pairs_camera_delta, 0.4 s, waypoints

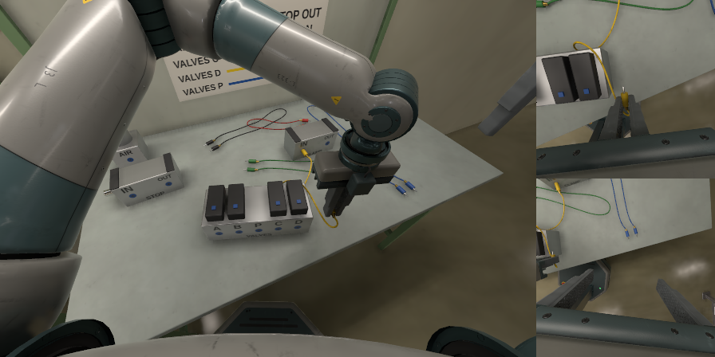R 424 -83 318, 0 63 77, 100 1 -1, 128. L 147 71 455, 0 63 78, 99 -8 6, 13. Base. Camera 1319, 0 -63 -77

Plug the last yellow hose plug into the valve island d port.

R: position x=+0 y=+0 z=+0 rotation rx=+0.1 ry=+0.1 rz=+0.0 | L: position x=-44 y=+51 z=-39 rotation rx=-0.6 ry=+0.7 rz=+0.8 grip=-12 | base forward=+0 left=+0 turn_left=+0.0
